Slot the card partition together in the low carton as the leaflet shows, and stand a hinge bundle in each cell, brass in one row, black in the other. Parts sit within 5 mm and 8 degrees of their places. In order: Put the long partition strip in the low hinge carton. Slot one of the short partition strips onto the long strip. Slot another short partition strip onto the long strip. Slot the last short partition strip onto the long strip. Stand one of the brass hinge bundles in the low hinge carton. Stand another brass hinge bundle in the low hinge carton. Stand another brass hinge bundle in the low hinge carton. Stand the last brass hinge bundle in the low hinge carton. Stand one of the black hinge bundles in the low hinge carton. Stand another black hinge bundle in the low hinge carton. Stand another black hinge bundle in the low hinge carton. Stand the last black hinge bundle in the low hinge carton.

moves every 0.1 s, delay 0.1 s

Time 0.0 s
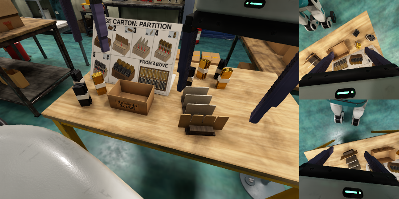C543 R532546299501600500420501560128e583502249 L454542360500600500420500560128e403494307 E537543

hold
E490501
E465502
E431503
E401505
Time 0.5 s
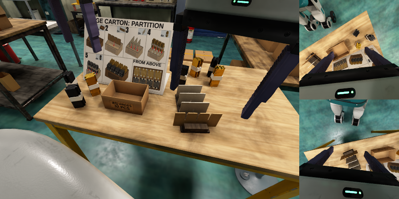C543 R526546301501600500415501553128e581502256 L444542356500600500415500553128e398494299 E532543

E385506
E388506
E409505
E443503
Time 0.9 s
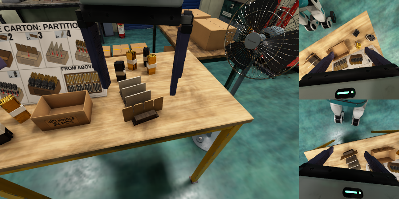C545 R491545305501600500400501509128e560502289 L393541316500600500400500509128e377493245 E505545

hold
hold
hold
hold
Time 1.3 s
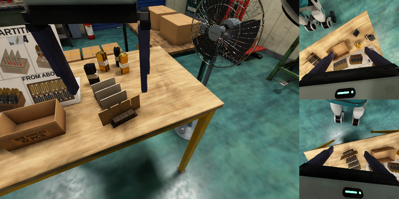C545 R480545303501600500400501495128e551502297 L382541300500600500400500495128e376493228 E497545

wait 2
R499503503500503500495
R499506506500507500484e501496498
R498510509500510500500e500493497
R497512512500513500474e500493497
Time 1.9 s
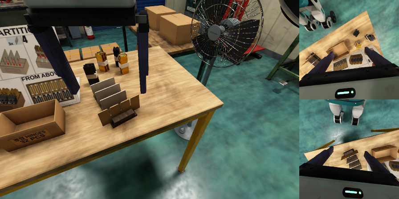C545 R480546304501600500400501500125e551501297 L381541300500600500400500495128e376493227 E497545

R496515515500515500500e499498499
R497517517500517500486
R497517517500518500500
R496517517501518500487
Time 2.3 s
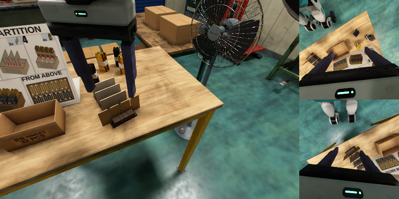C545 R479553310501600500402501522085e550501297 L381541300500600500400500495128e376493227 E497545

R496517516501517500500
R497516515500517501486
R497517516500517501500
R497517516501518500487
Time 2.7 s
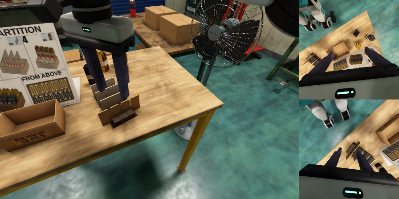C545 R477560317501600500412501547058e548504298 L381541300500600500400500495128e376493227 E497545

R496518516501518500500
R496518516500517500489
R497516515500516500500
R497514513500514500495
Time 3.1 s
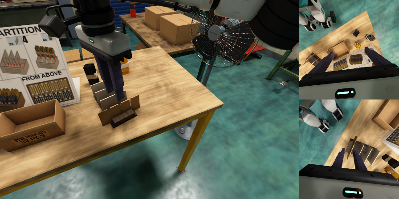C545 R475568324501600499428501569033e545508299 L381541300500600500400500495128e376493227 E497545

R498511510501511500500
R499508507501508500500
hold
R500501501500501501500
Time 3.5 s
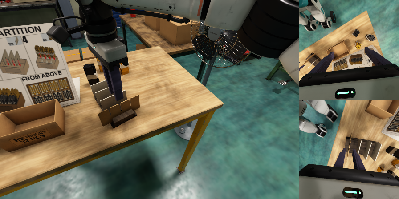C545 R474573329501600500441501581028e543511300 L381541300500600500400500495128e376493227 E497545

hold
hold
hold
hold
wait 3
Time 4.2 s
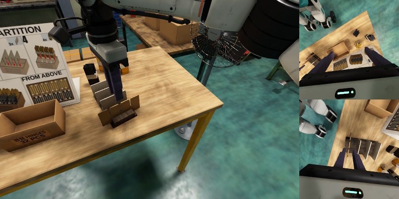C545 R474574329500600500442500581028e543511300 L381541300500600500400500495128e376493227 E497545

R500504500
R500508500500500500497
R500513500
R501517500
R501520500
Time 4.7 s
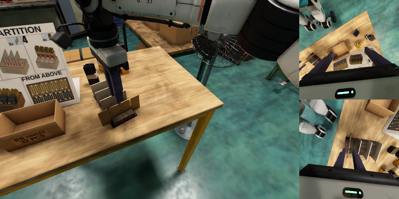C545 R474577329500600500442501581028e544512300 L381541300500600500400500495128e376493227 E497545

R501521501500500500495
R501520501
R501518500
R500514499
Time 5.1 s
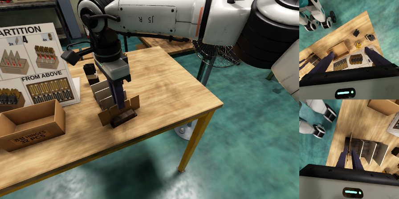C545 R475586329500600500442501581021e545516302 L381541300500600500400500495128e376493227 E497545

R500511499
hold
R500501500
R500500500
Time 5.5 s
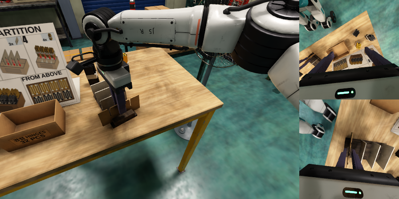C545 R475591329500600500442501581021e545519302 L381541300500600500400500495128e376493227 E497545

hold
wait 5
R500500500500500499479
hold
hold
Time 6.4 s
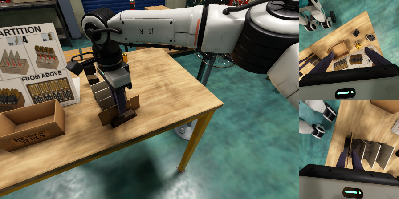C545 R475591329501600500442501581021e545519302 L381541300500600500400500495128e376493227 E497545

hold
hold
hold
hold
hold
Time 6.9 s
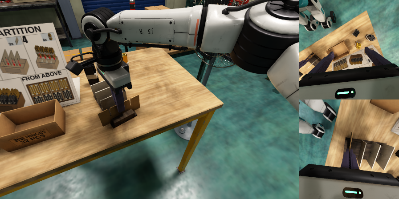C545 R475591329501600500442501581002e545519302 L381541300500600500400500495128e376493227 E497545

R500495500
R500490500
R500483500
R500478500
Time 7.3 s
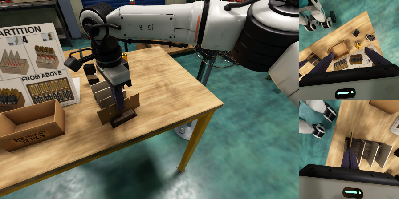C545 R475588329501600500442501581002e545518302 L381541300500600500400500495128e376493227 E497545

R500474500
R500471500
R501471500
R501473500e498486494
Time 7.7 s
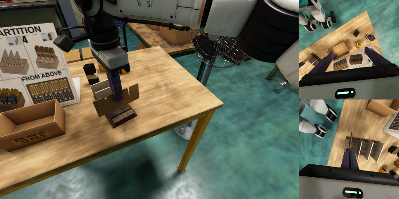C545 R475576329501600500442501581002e544513301 L381541300500600500400500495128e376493227 E497545

R500475500e497486493
R499478499
R499483499
R500488500
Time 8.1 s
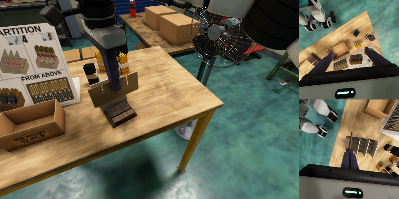C545 R475565329501600500442501581002e543507298 L381541300500600500400500495128e376493227 E497545

R500493500
hold
hold
hold
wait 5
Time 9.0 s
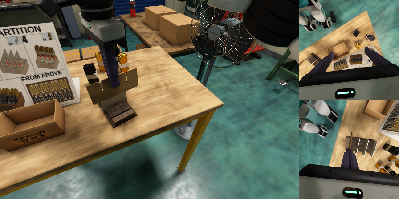C545 R475562329501600500442501581002e542505297 L381541300500600500400500495128e376493227 E497545

R500500499500503500500
R501500497500506500500
R502500496500509500500
R502499495500512501500
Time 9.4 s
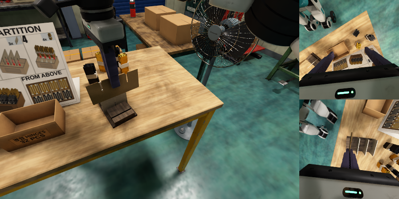C545 R475563328501600500447501585002e542505297 L381541300500600500400500495128e376493227 E497545

R502499493500515501500
R503500493500516500500
R503500492500516500500
R502500492500517500500
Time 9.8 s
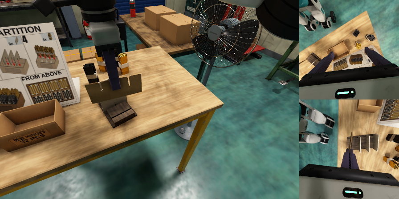C545 R476562325501600500467500595002e545504297 L381541300500600500400500495128e376493227 E497545

R503500492500517500500
R503500492500516500500
R503499492500516500500
R503500492499517500500
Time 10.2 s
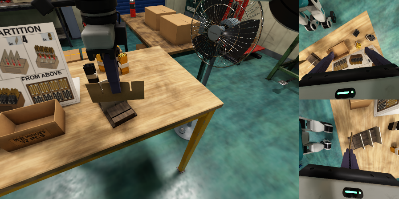C545 R477562322500600500492500600002e548501297 L381541300500600500400500495128e376493227 E497545

R503500492499517500500
R503500492500516500500
R502500492500515500500
R502500494500513500500
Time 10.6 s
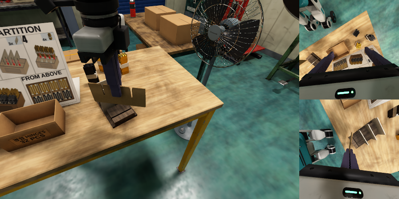C545 R479562318500600500518500598002e550499296 L381541300500600500400500495128e376493227 E497545

R502500496500510500500
R501500497500507500500
R500500498500504500500
hold
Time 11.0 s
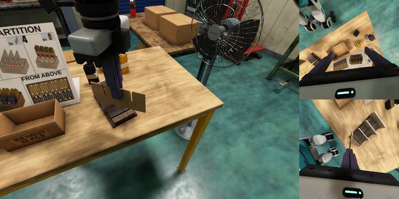C545 R479562317500600500531500595002e551498296 L381541300500600500400500495128e376493227 E497545

hold
B501500500
B510500500
B525500500
B538500500
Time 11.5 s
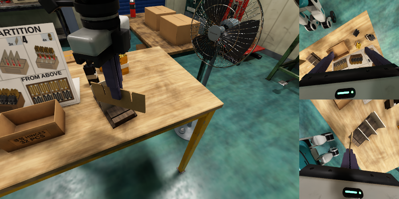C545 R479562317500600500532500595002e551498296 L381541300500600500400500495128e376493228 E497545

B543500500
B537500500
B523500500
B508500503
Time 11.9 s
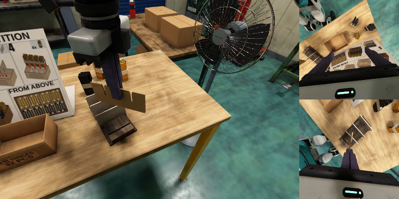C545 R479563316500600499532501595002e552498295 L381541300500600500400500495128e376493227 E497545

B501500510
B502500522
B506500534
L499501500 B510500545
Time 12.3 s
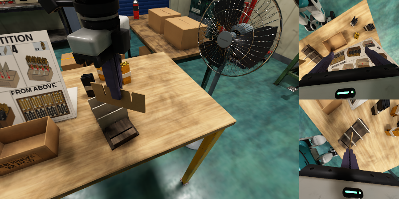C545 R479562317500600500532500595002e551498296 L381541300500600500400500495128e376493228 E497545

R499500500 B513501554
L499500499 B514501562
B515501569
B516501574
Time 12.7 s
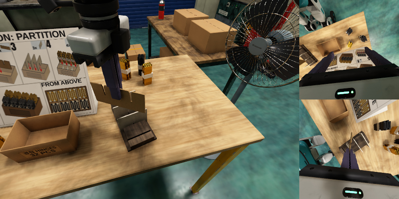C545 R479562316500600500532500595002e551498295 L381541300500600500400500495128e376493227 E497545

B517501576
R499500500 B517501576
B517501575
B516501571
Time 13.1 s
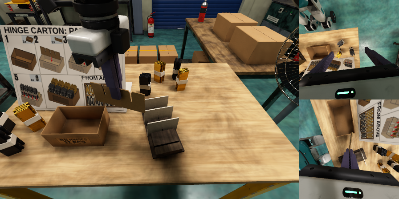C545 R479562316500600499532500595002e548498298 L381541300501600500400501494128e375494224 E497545

B514501566
B512501559
B511501550
R501500500 B509500540
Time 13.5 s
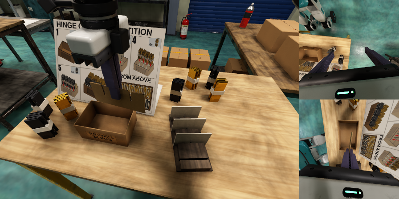C545 R479562316500600500532500595002e551498295 L381541300501600500400501495128e376494227 E497545

B506500529
L501500500 B504500517
R501500500e502496498 L501500501
Re501496498
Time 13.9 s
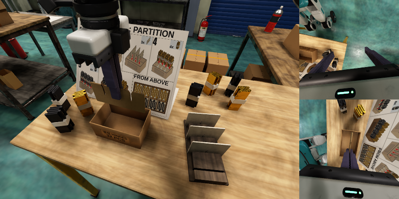C545 R479562316500600500532500595002e551498296 L381541300501600500400501495128e376494227 E497545

hold
hold
L500500500
hold
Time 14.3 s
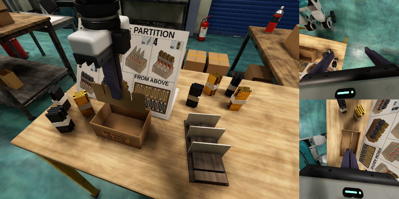C545 R479563317500600500532500595002e551497295 L381541300500600500400500495128e376493227 E497545

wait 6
R500503500
R500507500
R499511501
R498514501
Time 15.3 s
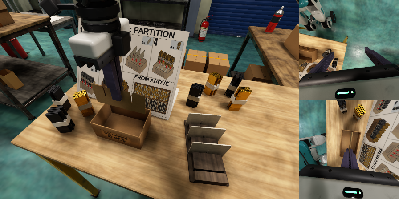C545 R479564317500600500532500595002e551498295 L382541300500600500400500495128e376493227 E497545

R498515500
R499515500
R499512500
R499508500500499500500
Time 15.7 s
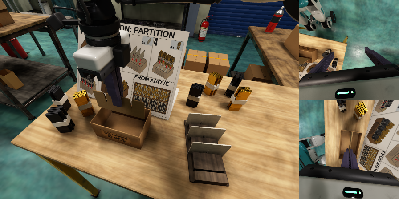C545 R478570317500600500532500595002e551500297 L382541300500600500400500495128e376493227 E497545

R499504500
hold
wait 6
R500501500
hold
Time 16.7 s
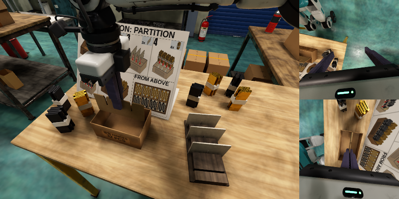C545 R478573317500600500531500595002e551501297 L382541300500600500400500495128e376493227 E497545

R501502500
R501503500
R500504500
R500504500
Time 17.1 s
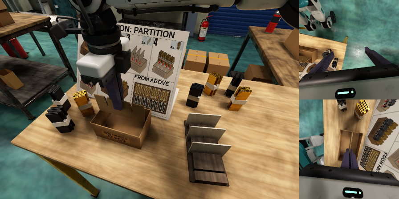C545 R478574317500600500531500595002e551502297 L382541300500600500400500495128e376493227 E497545

R500504500
R500503500
R500502500
R501502500
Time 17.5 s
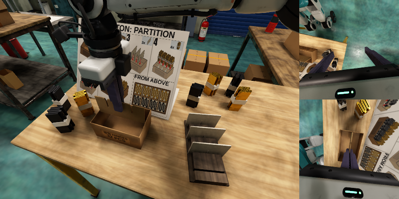C545 R478575317500600499531500595002e551502298 L382541300500600500400500495128e376493227 E497545

hold
hold
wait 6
R499502500
R499505500
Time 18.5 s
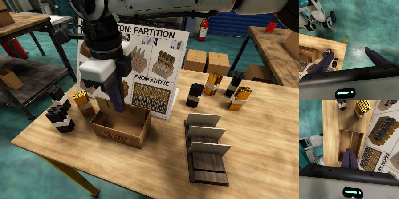C545 R479576317500600500531500595002e551502298 L382541300500600500400500495128e376493227 E497545

R499509500
R499511500
R500514500
R500515500
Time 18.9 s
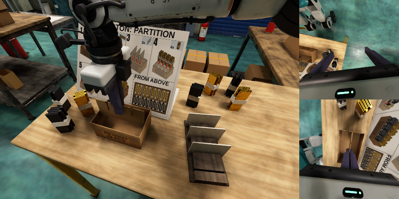C545 R478579317500600500531500595002e551504299 L382541300500600500400500495128e376493227 E497545

R500515500
R500514501
R500514501
R500512500
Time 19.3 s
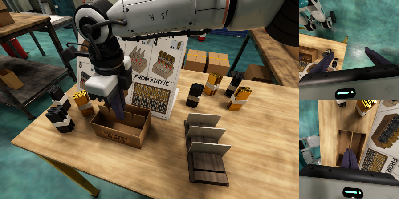C545 R478586317500600500531500595002e551507300 L382541300500600500400500495128e376493227 E497545

R500509500
R500507500
R500504500
hold
